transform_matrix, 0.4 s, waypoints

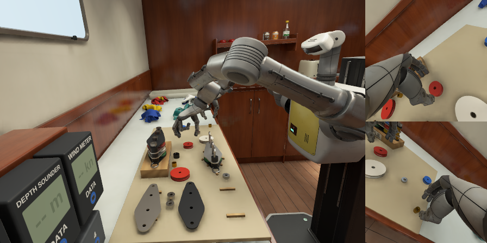R 467 -351 898, 0 0 -100, 100 0 0, 34, tips 14 25 134, 26 75 136, 7 76 135, -11 43 71. L 601 -94 901, 0 0 -100, -100 0 0, 62, tips 12 -12 134, 25 -90 136, 7 -90 135, -11 -43 72. Base. Camera 593 818 1269, 3 -95 -32, -100 -1 -6
right matrix: -0.004 1.000 0.000 0.467 1.000 0.004 0.002 -0.351 0.002 0.000 -1.000 0.898; gripper: 0.034; thumb: 0.014 0.025 0.134; index: 0.026 0.075 0.136; middle: 0.007 0.076 0.135; ring: -0.011 0.043 0.071
left matrix: 0.002 -1.000 0.000 0.601 -1.000 -0.002 -0.002 -0.094 0.002 0.000 -1.000 0.901; gripper: 0.062; thumb: 0.012 -0.012 0.134; index: 0.025 -0.090 0.136; middle: 0.007 -0.090 0.135; ring: -0.011 -0.043 0.072
base: 0.000 0.000 0.000

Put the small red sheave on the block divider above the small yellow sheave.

right matrix: -0.004 1.000 0.000 0.467 1.000 0.004 0.001 -0.351 0.001 0.000 -1.000 0.898; thumb: 0.014 0.026 0.134
left matrix: 0.002 -1.000 0.000 0.601 -1.000 -0.002 -0.004 -0.094 0.004 0.000 -1.000 0.867; gripper: 0.051; thumb: 0.013 -0.017 0.134; index: 0.025 -0.084 0.136; middle: 0.007 -0.084 0.135
